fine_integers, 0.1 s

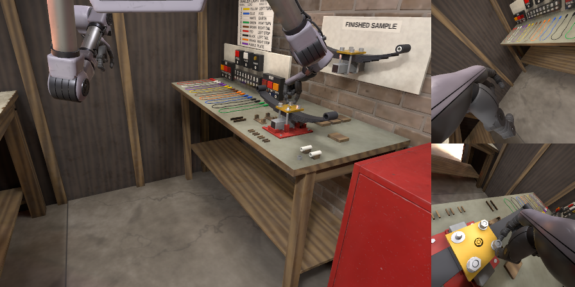R 494 -491 986, -1 -1 -100, 66 75 -1, 6, tips 15 32 125, 22 61 126, 5 44 74, -11 40 66, -27 37 60. L 442 299 1144, 0 0 -100, -100 1 0, 38, tips 15 -10 115, 24 -82 117, 5 -43 74, -11 -40 66, -27 -38 59. Base. Camera -771 -140 1353, 91 -1 -41, -1 -100 -1
49367,-49063,98626,-11045,-29368,141,557,1476,3184,12468,2168,6113,12598,500,4368,7383,-1130,3995,6584,-2699,3737,5954,44190,29909,114362,-22123,22266,-12,3786,1547,-1002,11493,2397,-8244,11666,500,-4332,7392,-1131,-4006,6585,-2711,-3787,5904,0,0,0

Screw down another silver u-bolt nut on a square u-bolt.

49255,-48882,98626,-9863,-29718,60,0,1576,3884,12268,2068,5313,12298,500,4368,7183,-1130,3995,6384,-2699,3737,5754,44103,29954,114341,-22131,22281,-3,3763,1555,-994,11494,2370,-8244,11669,500,-4311,7395,-1139,-4005,6594,-2741,-3783,5878,-11,-18,-2
